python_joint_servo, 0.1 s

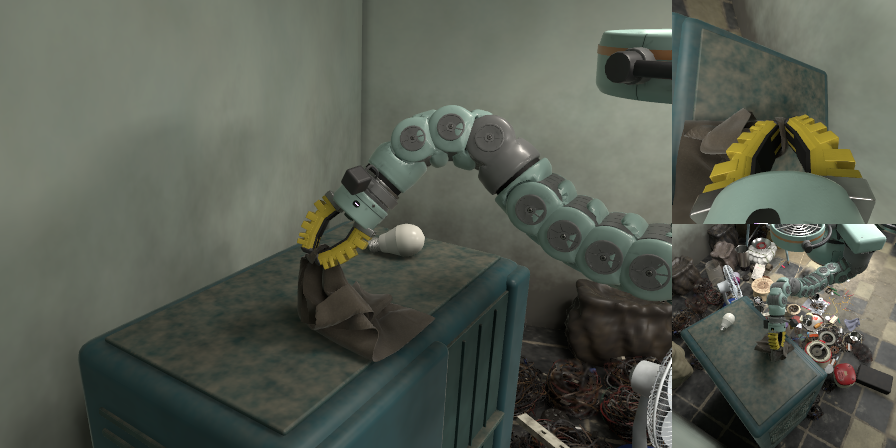R joints 95 28 -16 11 29 -33 84, 550 -468 129, 68 -17 -72, 48 -64 60, 4. Torso joints 547. Camera 867 180 427, -44 -83 -34, -88 47 0
arm.servo_j([1.661, 0.494, -0.288, 0.196, 0.510, -0.567, 1.470])
arm.gripper.move(0.004)
torso.move(0.547)

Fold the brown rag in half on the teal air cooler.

arm.servo_j([1.718, 0.509, -0.343, 0.204, 0.502, -0.579, 1.551])
arm.gripper.move(0.006)
torso.move(0.551)
